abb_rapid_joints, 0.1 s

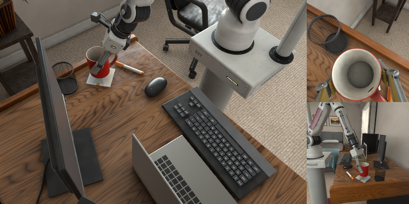R joints 22 28 128 -114 12 -45, 487 -245 89, 37 -36 -86, -70 -71 0, 76. Camera 800 399 843, -39 -41 -82, -77 64 4
MoveAbsJ [21.8,28.4,127.7,-114.4,12.4,-45.2], vmax, fine, tool0;
g_MoveTo 76.1;

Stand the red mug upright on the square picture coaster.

MoveAbsJ [21.8,29.6,127.8,-119.3,13.0,-40.2], vmax, fine, tool0;
g_MoveTo 66.3;
